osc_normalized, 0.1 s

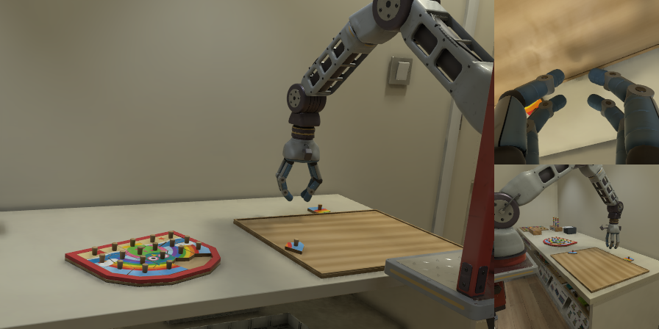R 917 33 70, 0 -1 -100, 37 93 -1, 27, tips 18 -22 147, 18 22 146, -18 22 146, -18 -22 147. Camera -450 1001 478, 84 -50 -20, -49 -87 9

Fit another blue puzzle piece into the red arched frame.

[0.091, -0.161, -0.010, -0.007, 0.003, 0.067, 0.56, 0.000, 0.000, 0.000, 0.000, 0.000, 0.000, 0.000, 0.000, 0.000, 0.000, 0.000, 0.000]
